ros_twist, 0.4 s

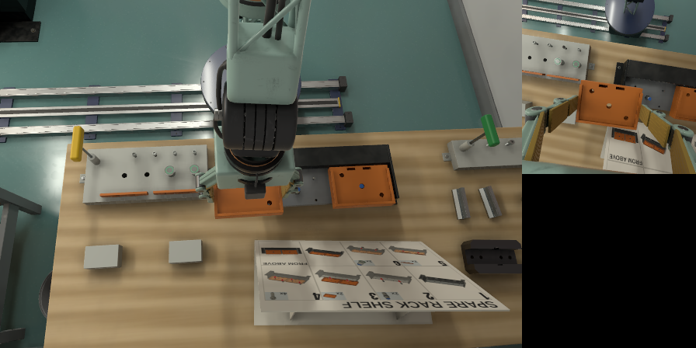R 774 -79 150, 0 -1 -100, -1 100 -1, 145. Base. Camera 977 -108 871, -32 8 -94, 7 100 6

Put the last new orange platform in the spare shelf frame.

twist: {linear: {x: -0.039, y: 0.214, z: -0.014}, angular: {x: 0.01, y: 0.00, z: -0.01}}
gripper: {position: 0.130}
cmd_vel: {linear: {x: 0.000, y: 0.000}, angular: {z: 0.000}}
